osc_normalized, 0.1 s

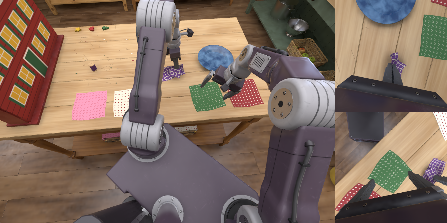R 440 135 92, 5 26 -97, -26 94 24, 110. L 476 384 52, 9 -10 -99, -71 -70 0, 2. Camera -10 42 698, 34 28 -90, 64 -77 0

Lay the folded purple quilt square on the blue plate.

[0.000, 0.000, 0.000, 0.000, 0.000, 0.000, -1.00, 0.030, 0.017, -0.038, 0.001, 0.083, -0.002, 1.00]
